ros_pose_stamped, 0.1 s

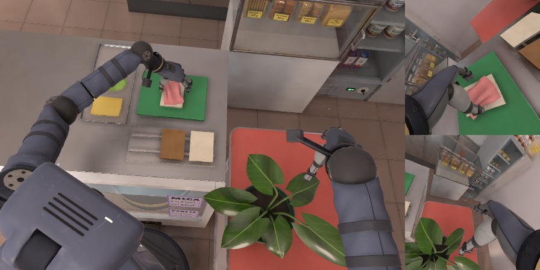R 498 -293 412, 0 0 -100, 100 0 0, 96, tips 15 -12 123, 21 106 124, 4 106 125, -13 107 122, -28 104 102. L 658 213 50, 1 0 -100, -55 84 0, 78, tips 15 0 125, 24 -94 125, 6 -92 125, -10 -40 66, -21 -39 59. Base. Camera 110 -158 1072, 39 16 -91, 52 -85 7
right_pose: {position: {x: 0.4977, y: -0.2930, z: 0.4117}, orientation: {x: -0.707, y: -0.707, z: 0.000, w: 0.000}}
right_gripper: {position: 0.0960}
right_thumb: {thumb_x: 0.0150, thumb_y: -0.0119, thumb_z: 0.1231}
right_index: {index_x: 0.0211, index_y: 0.1056, index_z: 0.1242}
right_middle: {middle_x: 0.0040, middle_y: 0.1062, middle_z: 0.1253}
right_ring: {ring_x: -0.0125, ring_y: 0.1067, ring_z: 0.1216}
right_little: {little_x: -0.0282, little_y: 0.1044, little_z: 0.1022}
left_pose: {position: {x: 0.6577, y: 0.2129, z: 0.0501}, orientation: {x: -0.285, y: 0.959, z: 0.000, w: 0.003}}
left_gripper: {position: 0.0781}
left_thumb: {thumb_x: 0.0150, thumb_y: 0.0000, thumb_z: 0.1250}
left_index: {index_x: 0.0236, index_y: -0.0938, index_z: 0.1252}
left_middle: {middle_x: 0.0061, middle_y: -0.0924, middle_z: 0.1253}
left_ring: {ring_x: -0.0102, ring_y: -0.0400, ring_z: 0.0665}
left_little: {little_x: -0.0215, little_y: -0.0389, little_z: 0.0595}
base: {forward: 0.0000, left: 0.0000, turn_left: 0.000}

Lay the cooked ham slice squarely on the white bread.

right_pose: {position: {x: 0.4974, y: -0.2928, z: 0.4119}, orientation: {x: -0.707, y: -0.707, z: 0.000, w: 0.000}}
left_pose: {position: {x: 0.6560, y: 0.2195, z: 0.0489}, orientation: {x: -0.339, y: 0.941, z: -0.005, w: 0.003}}
left_gripper: {position: 0.0711}
left_thumb: {thumb_x: 0.0150, thumb_y: -0.0020, thumb_z: 0.1240}
left_index: {index_x: 0.0236, index_y: -0.0878, index_z: 0.1252}
left_middle: {middle_x: 0.0061, middle_y: -0.0884, middle_z: 0.1253}
left_ring: {ring_x: -0.0103, ring_y: -0.0399, ring_z: 0.0657}
left_little: {little_x: -0.0206, little_y: -0.0390, little_z: 0.0599}
